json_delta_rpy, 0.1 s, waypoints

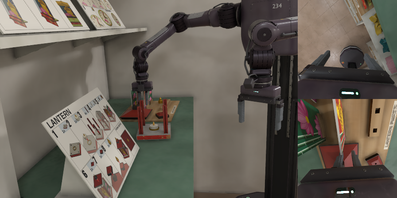R 322 -622 67, 0 0 -100, -58 82 1, 26. L 503 143 160, 0 0 -100, 0 -100 0, 110. Base. Camera 1336 541 479, -65 -72 -25, -73 68 -7

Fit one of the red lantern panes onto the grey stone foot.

{"right": {"position": {"x": -5.4, "y": -10.3, "z": -1.5}, "rotation": {"roll": -0.2, "pitch": -0.5, "yaw": -0.8}}, "left": {"position": {"x": -0.4, "y": 0.1, "z": 0.3}, "rotation": {"roll": -0.1, "pitch": -0.1, "yaw": 0.0}}, "base": {"forward": 0.3, "left": 0.4, "turn_left": 0.0}}
